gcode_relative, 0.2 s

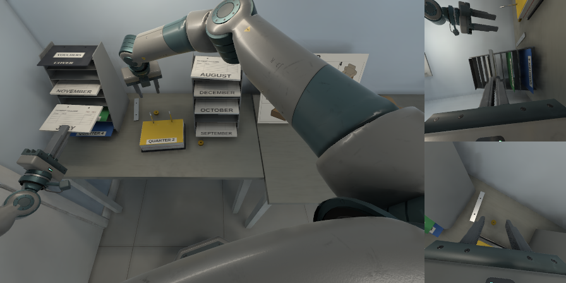R 817 35 142, 37 2 -93, 6 -100 1, 61. L 673 333 175, 93 -36 -1, -1 1 -100, 6. Base. Camera 124 -19 715, 53 -18 -83, -31 -95 0

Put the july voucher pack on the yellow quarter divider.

T2 G91 G1 X-24.1 Y-28.1 Z-5.8 A-0.1 B-0.1 C1.0 S0.0
